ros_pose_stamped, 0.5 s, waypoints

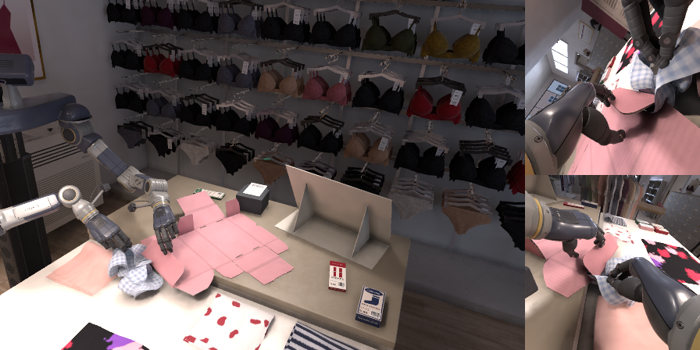R 591 -43 40, 23 36 -90, 95 -26 14, 0, tips 19 65 117, 25 68 125, 4 64 124, -10 43 56, -22 42 51. L 722 35 36, 49 -9 -86, -53 76 -38, 62, tips 15 -9 124, 24 -90 125, 6 -83 125, -10 -40 66, -21 -39 59. Base. Camera 1460 -783 820, -40 82 -41, 88 46 7
right_pose: {position: {x: 0.5905, y: -0.0435, z: 0.0399}, orientation: {x: -0.767, y: -0.603, z: -0.207, w: 0.071}}
right_gripper: {position: 0.0000}
right_thumb: {thumb_x: 0.0186, thumb_y: 0.0654, thumb_z: 0.1174}
right_index: {index_x: 0.0248, index_y: 0.0683, index_z: 0.1250}
right_middle: {middle_x: 0.0039, middle_y: 0.0637, middle_z: 0.1243}
right_ring: {ring_x: -0.0098, ring_y: 0.0428, ring_z: 0.0557}
right_little: {little_x: -0.0218, little_y: 0.0415, little_z: 0.0509}
left_pose: {position: {x: 0.7222, y: 0.0348, z: 0.0363}, orientation: {x: -0.323, y: 0.910, z: -0.130, w: 0.226}}
left_gripper: {position: 0.0616}
left_thumb: {thumb_x: 0.0148, thumb_y: -0.0095, thumb_z: 0.1242}
left_index: {index_x: 0.0244, index_y: -0.0896, index_z: 0.1250}
left_middle: {middle_x: 0.0059, middle_y: -0.0826, middle_z: 0.1252}
left_ring: {ring_x: -0.0096, ring_y: -0.0401, ring_z: 0.0662}
left_little: {little_x: -0.0214, little_y: -0.0394, little_z: 0.0594}
base: {forward: 0.0000, left: 0.0000, turn_left: 0.000}

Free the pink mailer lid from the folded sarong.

right_pose: {position: {x: 0.5909, y: -0.0430, z: 0.0382}, orientation: {x: -0.767, y: -0.603, z: -0.207, w: 0.071}}
right_thumb: {thumb_x: 0.0181, thumb_y: 0.0755, thumb_z: 0.1115}
right_index: {index_x: 0.0219, index_y: 0.0551, index_z: 0.1212}
right_middle: {middle_x: 0.0054, middle_y: 0.0556, middle_z: 0.1194}
right_ring: {ring_x: -0.0100, ring_y: 0.0430, ring_z: 0.0554}
right_little: {little_x: -0.0212, little_y: 0.0411, little_z: 0.0513}
left_pose: {position: {x: 0.7212, y: 0.0341, z: 0.0333}, orientation: {x: -0.320, y: 0.912, z: -0.125, w: 0.223}}
left_gripper: {position: 0.0455}
left_thumb: {thumb_x: 0.0149, thumb_y: -0.0096, thumb_z: 0.1243}
left_index: {index_x: 0.0226, index_y: -0.0729, index_z: 0.1250}
left_middle: {middle_x: 0.0089, middle_y: -0.0866, middle_z: 0.1252}
left_ring: {ring_x: -0.0097, ring_y: -0.0402, ring_z: 0.0663}
left_little: {little_x: -0.0213, little_y: -0.0394, little_z: 0.0591}
base: {forward: -0.0001, left: 0.0000, turn_left: 0.000}
